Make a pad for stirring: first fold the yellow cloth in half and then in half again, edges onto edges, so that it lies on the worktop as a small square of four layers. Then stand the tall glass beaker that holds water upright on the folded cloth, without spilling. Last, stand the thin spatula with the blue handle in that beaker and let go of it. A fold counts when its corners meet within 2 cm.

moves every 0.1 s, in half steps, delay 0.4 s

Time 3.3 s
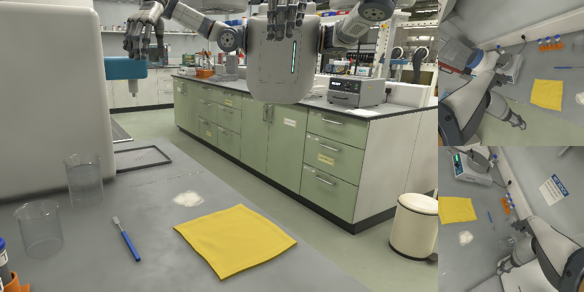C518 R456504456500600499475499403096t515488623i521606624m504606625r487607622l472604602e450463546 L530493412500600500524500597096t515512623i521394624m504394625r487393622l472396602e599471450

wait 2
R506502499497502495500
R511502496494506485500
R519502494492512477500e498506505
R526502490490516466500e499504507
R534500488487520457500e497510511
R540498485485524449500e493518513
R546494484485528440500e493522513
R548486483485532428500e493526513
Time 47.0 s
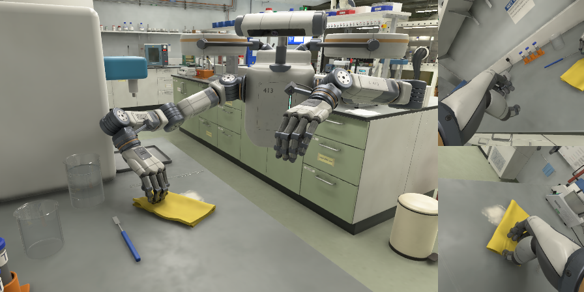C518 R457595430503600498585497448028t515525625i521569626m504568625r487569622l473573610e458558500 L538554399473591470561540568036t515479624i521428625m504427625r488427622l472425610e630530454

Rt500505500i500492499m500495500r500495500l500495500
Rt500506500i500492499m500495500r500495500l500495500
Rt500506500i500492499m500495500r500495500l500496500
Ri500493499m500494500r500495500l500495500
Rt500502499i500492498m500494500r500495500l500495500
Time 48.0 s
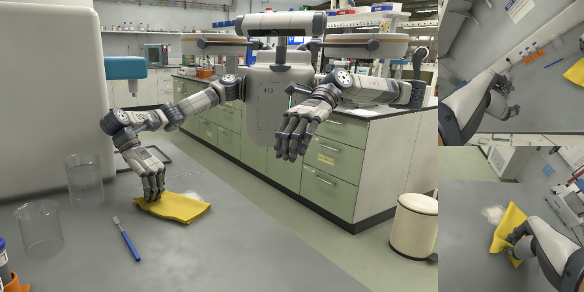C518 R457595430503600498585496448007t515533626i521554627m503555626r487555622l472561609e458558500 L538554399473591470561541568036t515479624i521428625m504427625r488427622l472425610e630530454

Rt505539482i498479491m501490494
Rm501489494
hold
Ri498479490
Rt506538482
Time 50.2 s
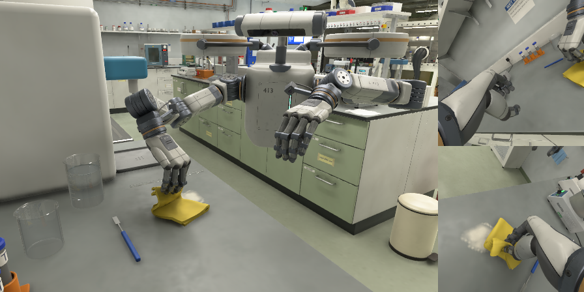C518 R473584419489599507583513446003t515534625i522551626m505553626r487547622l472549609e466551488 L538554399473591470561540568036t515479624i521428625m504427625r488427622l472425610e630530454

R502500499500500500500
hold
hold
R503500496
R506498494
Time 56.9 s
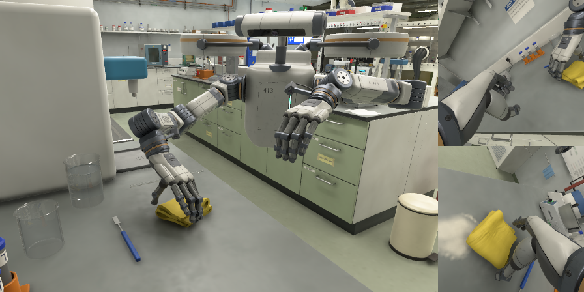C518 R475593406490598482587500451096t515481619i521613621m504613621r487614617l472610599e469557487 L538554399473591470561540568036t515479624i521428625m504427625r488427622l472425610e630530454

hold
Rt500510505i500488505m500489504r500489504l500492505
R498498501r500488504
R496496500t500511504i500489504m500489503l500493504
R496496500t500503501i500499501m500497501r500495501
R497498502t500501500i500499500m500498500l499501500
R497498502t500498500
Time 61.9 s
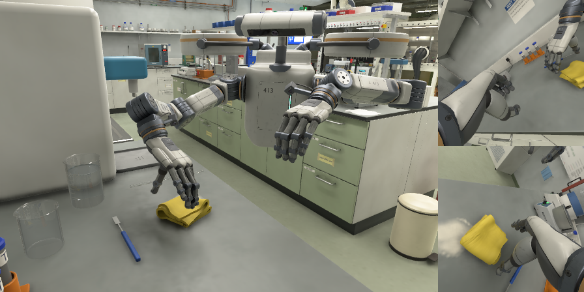C518 R474582406490598482587500451096t515488623i521606624m504607626r488607621l471606601e469551486 L538554399473591470561540568036t515479624i521428625m504427625r488427622l472425610e630530454

R517504497511504503500i500489500m500489500r500488500l500494503
R520504496511504503500i500489500m500488500r500488500l500484503
R525506495514506504500t500502498i500490500m500488500r500488500l500490502
R525508495514506504500t500507499i500490500m500488500r500489500l500488500
R523508496514506504500t500509500i500495500m500495500r500495500l500497500
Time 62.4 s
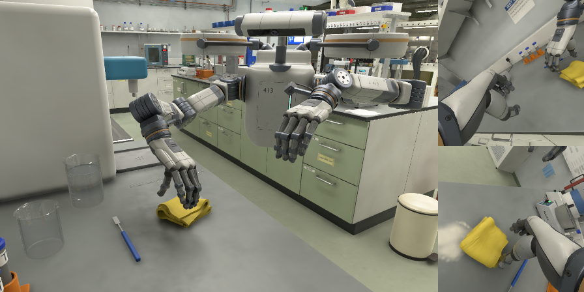C518 R476583406488598486586503449076t515502627i521592626m504594626r488593622l472596607e470551485 L538554399473591470561540568036t515479624i521428625m504427625r488427622l472425610e630530454

R519510496511504503500t500510500i500495500m500495500r500496500l500496500
R514508497508504502500t500501500m500499500l500498500
R511512499t500508499i500493499m500495499
R509514500t500504500i500499500m500499500
R504516500t500505500i500501500
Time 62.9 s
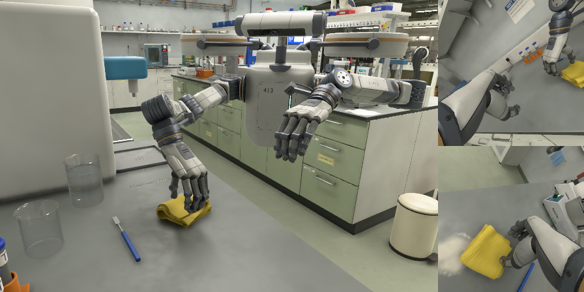C518 R483585405485599499583513446052t515510625i521577626m504578626r488577622l472580609e476547480 L538554399473591470561540568036t515479624i521428625m504427625r488427622l472425610e630530454

R502516499m500501500
R500516500
R500516500
R500510500
R500504500
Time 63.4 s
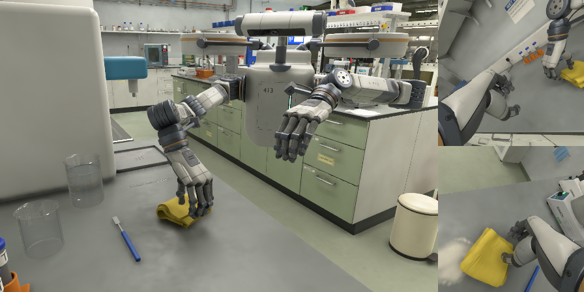C518 R485588405484599502582515445042t515517624i521574626m504575625r488576622l472578609e478548479 L538554399473591470561540568036t515479624i521428625m504427625r488427622l472425610e630530454

hold
hold
R500506500
R500514500
R500516500503500501500
R500514500
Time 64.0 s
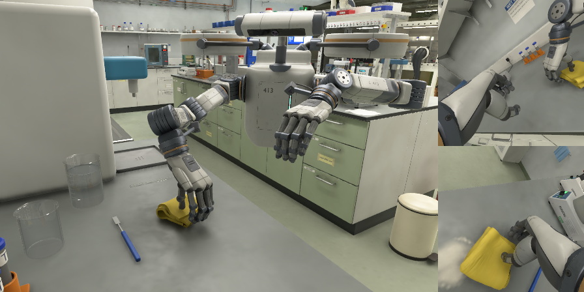C518 R485591405484599502582515445042t515518625i521575626m504575625r488576622l472578609e478550479 L538554399473591470561540568036t515479624i521428625m504427625r488427622l472425610e630530454

hold
hold
hold
R497502502t500506500i500494500m500495500r500495500l500495500
R493502504500498500500
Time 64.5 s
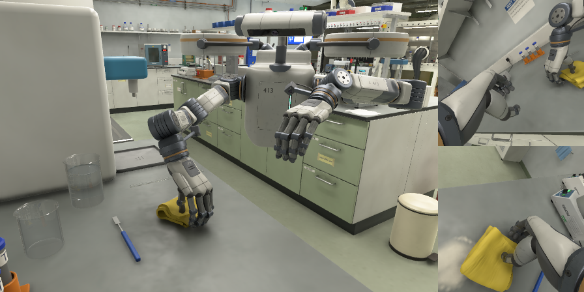C518 R485594405484599503582515445042t515518625i521575626m504575625r488576622l472578609e479550479 L538554399473591470561540568036t515479624i521428625m504427625r488427622l472425610e630530454

R493502504m500495500r500495500l500495500
R495500503t500504499i500498499m500499500r500493500l500494500
Rt501510498i500495499m500498500l500494500
Rt501514497i500493498m500497499r500495500
Rt501511498
Rt500505499i500497500r500497500l500498500
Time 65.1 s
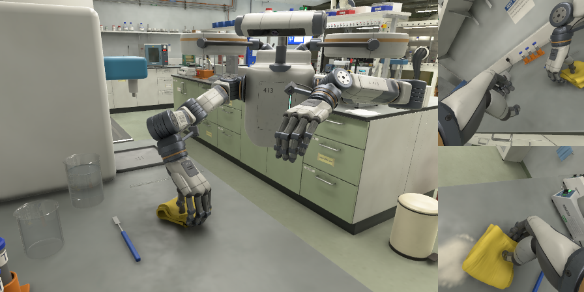C518 R484594406483599503583516446034t515522625i521570626m504571625r488572622l472573609e479550479 L538554399473591470561540568036t515479624i521428625m504427625r488427622l472425610e630530454

Rt500499500m500499500l500497500
Rt500497501i500501501r500498500
Rr500498500
R498502501495502496500t500497501l501499500
R497500502489502485500t500497501m500500501
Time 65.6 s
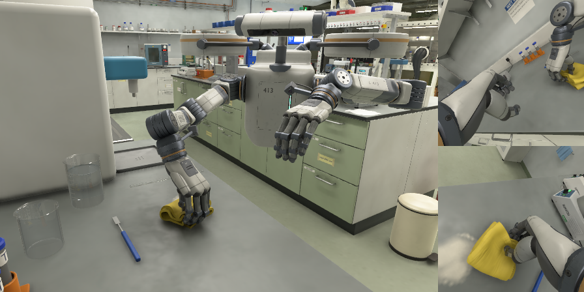C518 R484594406483599503583516446017t516534622i521563624m504567624r488565622l472567609e478550479 L538554399473591470561540568036t515479624i521428625m504427625r488427622l472425610e630530454

R495498503485502477500r500499500l500499500
R495496503484500475500t500497501i500501500
R495498503488500482500l500499500
R498500501493500492500m500499500r500499500
hold
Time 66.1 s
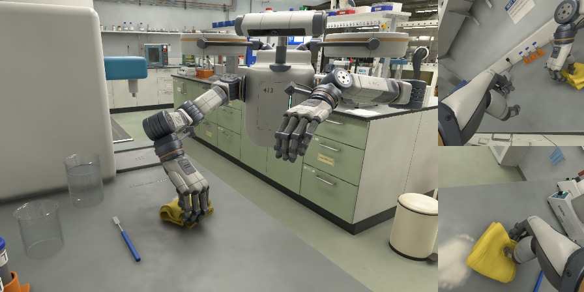C518 R484594406488599499583510445019t515531623i521564625m504567625r488562622l473564609e476553481 L538554399473591470561540568036t515479624i521428625m504427625r488427622l472425610e630530454

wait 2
Rt500505499i500496499m500498499
Rt501516495i500491498m500496498
Rt503527490i500485496m500493497
Rt503527488i499485495m500492497r500499500l500499500
Rl500498500
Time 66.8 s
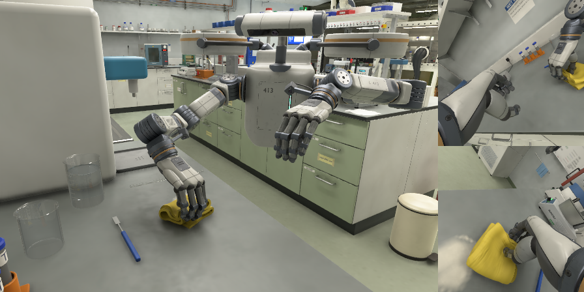C518 R483593406501600490583494445021t515530624i521565625m504566625r488560622l473563609e472557485 L538554399473591470561540568036t515479624i521428625m504427625r488427622l472425610e630530454

Rt503521490i499486495m500494499r500498500l500497500
Rt503521490m500494499r500498500
Rt503522490i500485495r500497500l500498500
Ri500484494m500493498l500498500
R499500498t503523489r500498500l500498500
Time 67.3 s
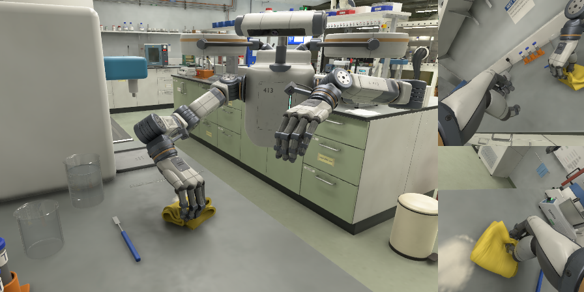C518 R483593406501600490583494445004t515541621i520559624m504560623r488560622l472562609e472557485 L538554399473591470561540568036t515479624i521428625m504427625r488427622l472425610e630530454

R497490502i499483494m501492498r500498500l500498500
R493478504t503524488m501492497l500498500
R491470505i499482494r500498500
R493470504t503525488i499482493m500492497r500498500l500498500
R495482503
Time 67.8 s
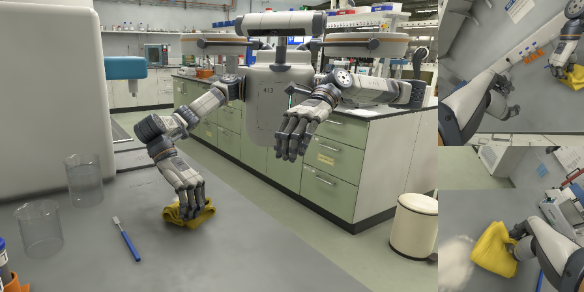C518 R483593406501600490583494445003t516542621i521559624m504559624r488556622l472558609e472557485 L538554399473591470561540568036t515479624i521428625m504427625r488427622l472425610e630530454

R498492501t503526487i498482493
Rm501492497r500499500l500499500
R500500500t504527487i500481493
Rr500499500
Ri499481492m500491496r500499500l500499500
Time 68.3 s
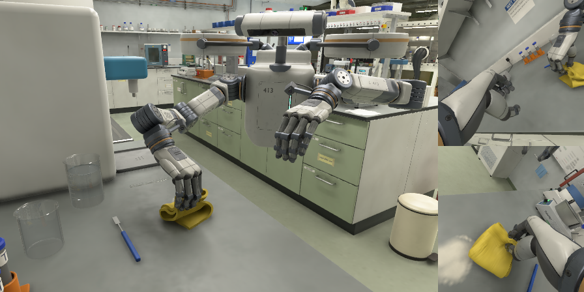C518 R482587407501600490583494445002t516541622i521558625m504558625r488554622l472556609e471555485 L538554399473591470561540568036t515479624i521428625m504427625r488427622l472425610e630530454

R500502500499500498500t503528486i497480492m500490496r500498500
R500508500497500495500t502528486l500499500
R502518499495500491500
R502524499493500488500l501499500
R502526499491500484500m501491496r500499500
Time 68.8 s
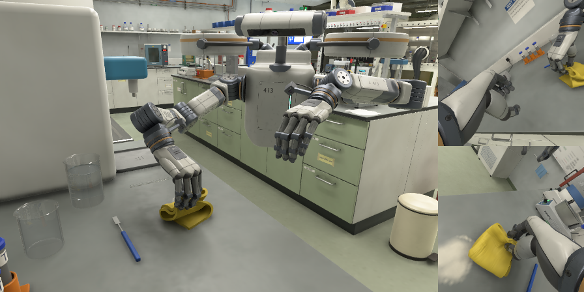C518 R482587407501600490583494445002t517541623i524558626m504558625r488553622l472554609e471555485 L538554399473591470561540568036t515479624i521428625m504427625r488427622l472425610e630530454

R502522499493500488500t501529486l500499500
R502514499494498494500
R502506499496498497500t501529485l500499500
R500504500499500498500i494479491m500490495r500499500
hold
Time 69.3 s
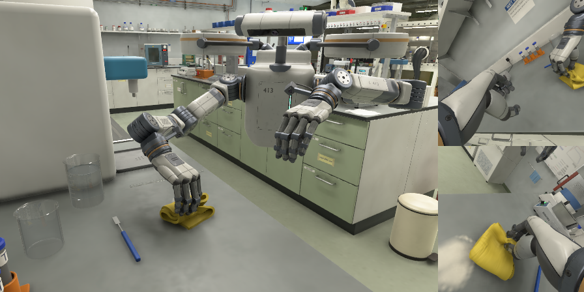C518 R482592407510598485582483445001t519541623i526557626m504556625r488551622l473553609e470559487 L538554399473591470561540568036t515479624i521428625m504427625r488427622l472425610e630530454

hold
Rt500529485i489483493l500499500
R502502499t500527486i489484493m501492496r500501500l500501500
R507500496t499514494i492491496m500498498r499506500l499506501
R509498495499500498500t500494500i498502498m500507500r500512500l499512500
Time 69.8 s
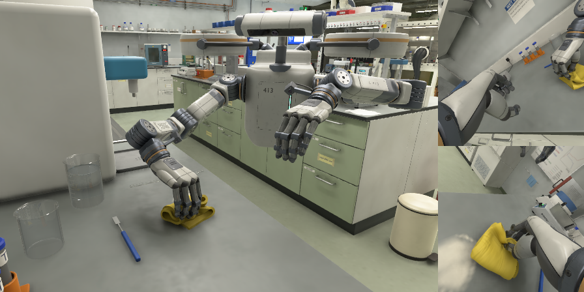C518 R483593406514597482581479446000t519542623i531555626m504556625r488550622l472552609e471560488 L538554399473591470561540568036t515479624i521428625m504427625r488427622l472425610e630530454

R509498495t499485502i499507499m500511501r500517501l499513500
R506498494t499483502i498507499m501510501r500511500
R504498495t499484502i498507500m501507501r500506499l501507500
R505500497t500488501i500503500m500502500r500502499
R505502497t500491500i501500500
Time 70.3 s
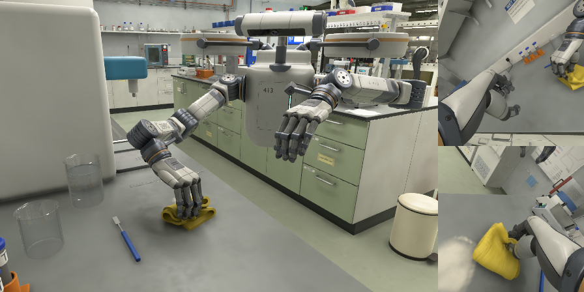C518 R484593406514597483581479446000t516543623i522559626m504556625r487553622l472555610e471561488 L538554399473591470561540568036t515479624i521428625m504427625r488427622l472425610e630530454

R505502497t500493500i501499500m500499499
Ri500501500r500499500l500499500
R500502500t501506500i500498500m500498500r500495500l500495500
Rt502514498i499495499m500497500
Rt502522495i499490498m500495499
